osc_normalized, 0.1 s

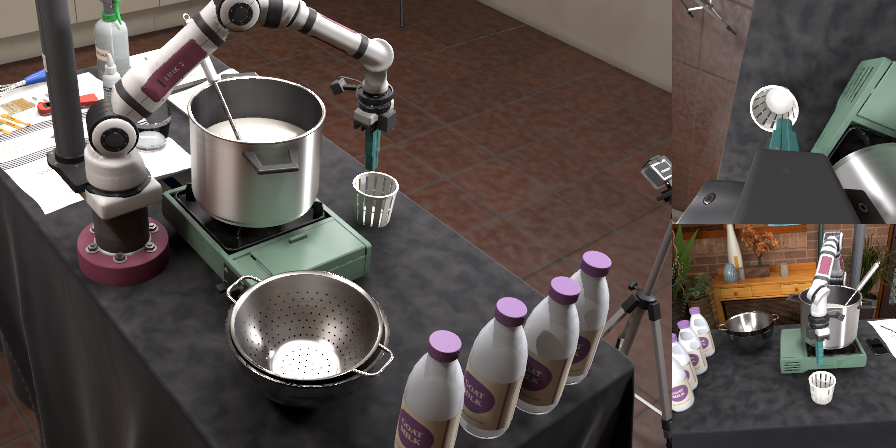R 470 -161 149, 10 2 -100, -96 -26 -10, 0. Camera -521 -1207 1044, 53 61 -59, 79 -61 7

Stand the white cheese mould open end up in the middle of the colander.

[-0.025, -0.004, -0.031, 0.000, 0.000, 0.000, 0.00]
